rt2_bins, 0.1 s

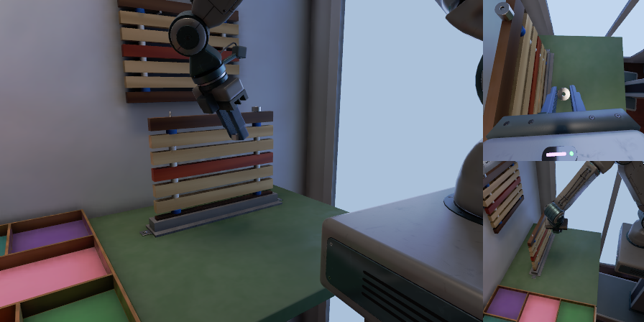R 521 150 228, 12 -49 -87, -97 -25 0, 24. Base. Camera -103 461 315, 87 -45 -21, -46 -89 -1

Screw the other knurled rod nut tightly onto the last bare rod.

0 139 141 137 128 127 149 210 128 128 128
